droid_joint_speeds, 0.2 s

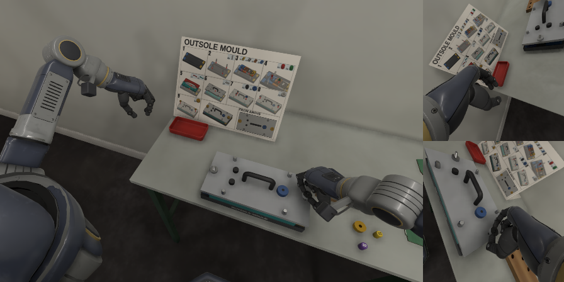R joints 60 82 -109 116 55 -43 32, 431 -133 66, 0 0 -100, 79 61 0, 8, tips 18 31 106, 19 63 108, 6 45 63, -10 43 56, -22 41 51. L joints 72 64 -55 79 84 -91 -47, 486 401 163, 0 0 -100, -71 71 0, 24, tips 15 -27 125, 23 -66 125, 7 -66 125, -10 -40 66, -21 -39 59. Torso joints 570. Base. Camera 106 28 607, 60 22 -77, 34 -94 0

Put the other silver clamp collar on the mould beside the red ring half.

[0.00, -0.04, -0.03, -0.03, -0.04, 0.02, -0.01, 1.00, 0.000, 0.000, 0.000, 0.000, 0.000, 0.000, 0.000, 0.000, 0.000, 0.000, 0.000, 0.000, 0.000, 0.000, 0.000, 0.00, 0.00, 0.00, 0.00, 0.00, 0.00, 0.00, 0.75, 0.000, 0.000, 0.000, 0.000, 0.000, 0.000, 0.000, 0.000, 0.000, 0.000, 0.000, 0.000, 0.000, 0.000, 0.000, 0.000, 0.000, 0.000, 0.00]
